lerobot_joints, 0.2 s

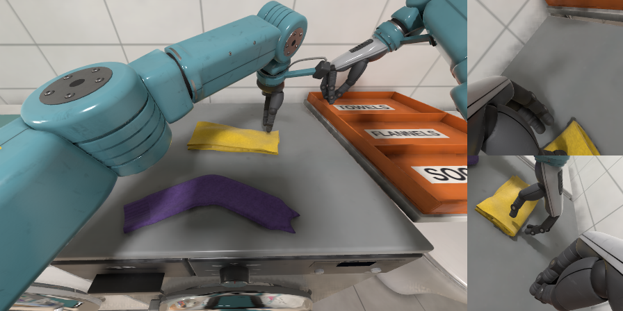R joints 132 18 -61 11 96 -103 -69, 714 -275 98, 0 0 -100, 31 95 0, 0, tips 13 49 122, 21 49 125, 4 50 125. L joints 130 -17 -84 36 79 -83 43, 685 -102 36, -15 3 -99, -97 18 16, 34, tips 15 -22 124, 21 -71 125, 4 -71 125. Torso joints 53. Base. Head 0 40. Camera 284 0 257, 76 0 -65, 0 -100 0
{"right_j1.pos": 131.8, "right_j2.pos": 18.5, "right_j3.pos": -61.2, "right_j4.pos": 11.1, "right_j5.pos": 96.4, "right_j6.pos": -103.0, "right_j7.pos": -69.1, "right_grip.pos": 0, "right_thumb_x.pos": 12.8, "right_thumb_y.pos": 49.4, "right_thumb_z.pos": 122.3, "right_index_x.pos": 20.7, "right_index_y.pos": 48.9, "right_index_z.pos": 124.9, "right_middle_x.pos": 4.2, "right_middle_y.pos": 50.0, "right_middle_z.pos": 125.1, "left_j1.pos": 130.1, "left_j2.pos": -16.6, "left_j3.pos": -83.6, "left_j4.pos": 35.7, "left_j5.pos": 78.5, "left_j6.pos": -82.8, "left_j7.pos": 42.5, "left_grip.pos": 35, "left_thumb_x.pos": 15.4, "left_thumb_y.pos": -22.2, "left_thumb_z.pos": 124.0, "left_index_x.pos": 21.3, "left_index_y.pos": -71.4, "left_index_z.pos": 125.3, "left_middle_x.pos": 4.1, "left_middle_y.pos": -71.0, "left_middle_z.pos": 125.4, "t1.pos": 53.2, "forward.pos": 0.0, "left.pos": 0.0, "turn_left.pos": 0.0, "pan.pos": 0.0, "tilt.pos": 40.2}

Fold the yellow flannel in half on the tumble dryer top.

{"right_j1.pos": 131.8, "right_j2.pos": 18.4, "right_j3.pos": -61.2, "right_j4.pos": 11.1, "right_j5.pos": 96.4, "right_j6.pos": -103.1, "right_j7.pos": -69.1, "right_grip.pos": 0, "right_thumb_x.pos": 17.5, "right_thumb_y.pos": 64.1, "right_thumb_z.pos": 115.8, "right_index_x.pos": 19.5, "right_index_y.pos": 36.8, "right_index_z.pos": 119.4, "right_middle_x.pos": 4.9, "right_middle_y.pos": 43.5, "right_middle_z.pos": 121.8, "left_j1.pos": 128.6, "left_j2.pos": -16.1, "left_j3.pos": -83.9, "left_j4.pos": 37.0, "left_j5.pos": 77.8, "left_j6.pos": -81.8, "left_j7.pos": 42.8, "left_grip.pos": 35, "left_thumb_x.pos": 15.4, "left_thumb_y.pos": -21.4, "left_thumb_z.pos": 124.4, "left_index_x.pos": 21.2, "left_index_y.pos": -71.0, "left_index_z.pos": 125.8, "left_middle_x.pos": 4.1, "left_middle_y.pos": -71.2, "left_middle_z.pos": 125.4, "t1.pos": 53.2, "forward.pos": -0.1, "left.pos": 0.1, "turn_left.pos": 0.0, "pan.pos": 0.1, "tilt.pos": 40.1}
